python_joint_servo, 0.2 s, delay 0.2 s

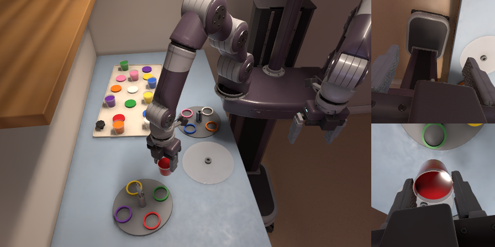R joints 40 28 10 111 -1 31 -9, 342 -429 182, -1 0 -100, -51 -86 0, 52. L joints -34 8 12 106 0 55 34, 351 -7 323, 0 0 -100, 0 -100 0, 94. Torso joints 755. Base. Camera 814 -359 853, -70 -1 -72, -1 100 0
right.servo_j([0.701, 0.492, 0.182, 1.929, -0.011, 0.542, -0.161])
right.gripper.move(0.052)
left.servo_j([-0.592, 0.133, 0.209, 1.842, -0.001, 0.956, 0.592])
left.gripper.move(0.094)
torso.move(0.755)
base.move(0.000, 0.000, 0.000)

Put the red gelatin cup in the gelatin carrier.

right.servo_j([0.621, 0.767, 0.075, 1.529, 0.001, 0.773, -0.165])
right.gripper.move(0.043)
left.servo_j([-0.591, 0.133, 0.209, 1.842, 0.000, 0.957, 0.591])
base.move(0.000, 0.000, 0.001)
